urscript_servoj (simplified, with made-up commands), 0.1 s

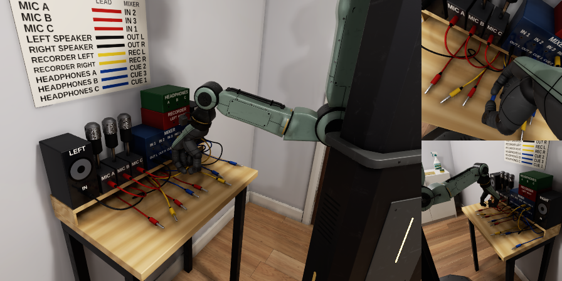R joints -56 -8 111 -3 -85 28, 272 326 103, -34 -8 -94, 81 48 -34, 5, tips 23 39 129, 24 74 131, 8 52 90, -13 48 80. Torso joints 789. Base. Camera -464 469 539, 88 -25 -39, -27 -96 2
servoj([-0.9798, -0.1356, 1.9391, -0.0539, -1.4904, 0.4949])
rq_move(244)
set_thumb([0.023, 0.039, 0.129])
set_index([0.024, 0.074, 0.131])
set_middle([0.008, 0.052, 0.090])
set_ring([-0.013, 0.048, 0.080])
set_torso([0.789])
set_base([0.000, 0.000, 0.0000])

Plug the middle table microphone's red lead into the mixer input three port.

servoj([-0.9768, -0.1383, 1.9158, 0.0045, -1.4294, 0.1837])
set_ring([-0.014, 0.048, 0.079])
set_base([0.000, 0.000, -0.0001])
